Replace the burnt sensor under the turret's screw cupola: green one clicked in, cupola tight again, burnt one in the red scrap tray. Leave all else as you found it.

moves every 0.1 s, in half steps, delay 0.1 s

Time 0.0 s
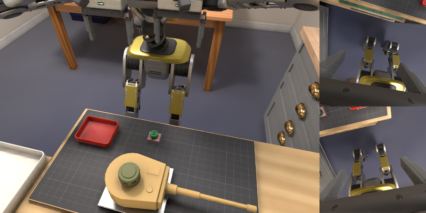C546 R462582397500600500402500521110e394553397 L512582392500600500402500521110e581538374

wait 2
B501500501
B503500502
B504500504
B505500505
B506500505
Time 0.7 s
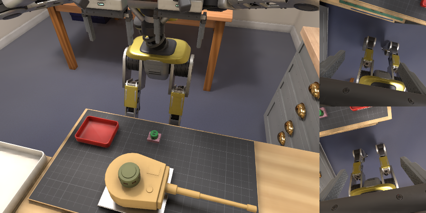C546 R462582395500600500402500520110e395553396 L512582391500600500402500520110e581538374

B507500506
B508500507
B509500508
B510500508
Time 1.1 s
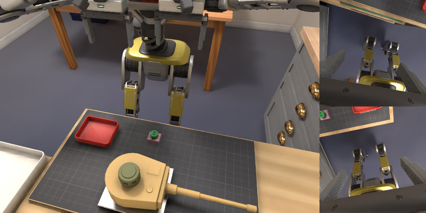C546 R463582392500600500402500518110e395553391 L513582388500600500402500519110e582538373

B510500509
B510500509
B510500509
B511500509
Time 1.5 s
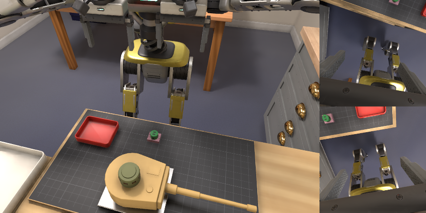C546 R463582388500600500401500516110e396553384 L513582385500600500401500516110e584538371

B511500509
B510500509
B509500508
B508500508
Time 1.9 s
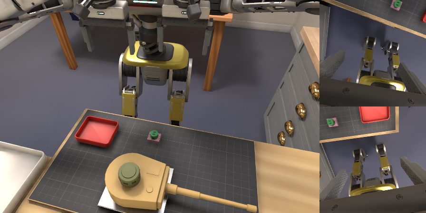C546 R465582382500600500401500513110e397553377 L515582380500600500401500513110e585538369

B508500507
B507500506
B506500505
B505500504
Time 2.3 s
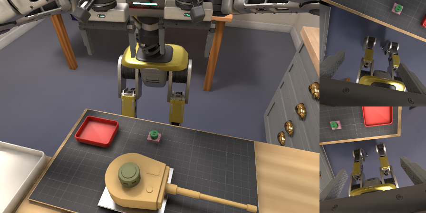C546 R466582378500600500401500511110e398553372 L516582378500600500401500511110e586538367

B504500503
B503500502
hold
hold
